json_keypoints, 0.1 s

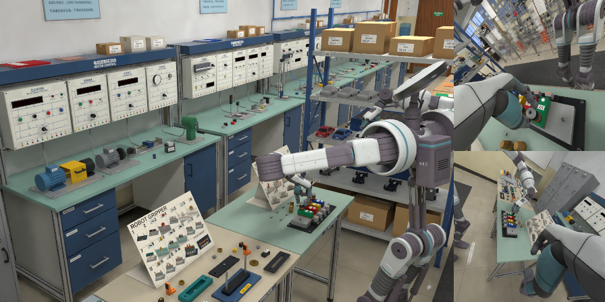R 598 -401 383, 0 0 -100, 17 99 0, 22, tips 24 29 133, 25 88 135, 9 54 92. L 492 209 114, 0 -1 -100, 35 94 -1, 0, tips 4 -43 153, 41 -72 154, 9 -54 87. Base. Camera -1105 1653 1169, 81 -49 -34, -52 -86 0
{"right": {"points": [597.2, -401.3, 503.4, 594.0, -421.3, 383.3, 601.1, -380.4, 383.5], "thumb": [24.5, 29.1, 132.9], "index": [25.1, 87.6, 134.6], "middle": [8.7, 54.5, 92.5]}, "left": {"points": [492.7, 209.8, 233.8, 496.0, 218.3, 113.7, 488.9, 199.6, 113.9], "thumb": [3.6, -43.1, 153.0], "index": [41.3, -72.0, 154.4], "middle": [9.0, -54.3, 87.2]}, "base": [0.0, 0.0, 0.000]}

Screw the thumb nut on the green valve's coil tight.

{"right": {"points": [597.3, -401.3, 503.7, 594.0, -421.5, 383.6, 601.2, -380.2, 383.8], "thumb": [24.5, 29.0, 132.8], "index": [25.0, 87.6, 134.5], "middle": [8.7, 53.8, 92.2]}, "left": {"points": [492.5, 209.7, 233.0, 497.5, 222.6, 112.9, 487.2, 195.1, 113.1], "thumb": [11.8, -35.2, 153.0], "index": [33.1, -79.1, 154.5], "middle": [9.0, -54.3, 86.9]}}
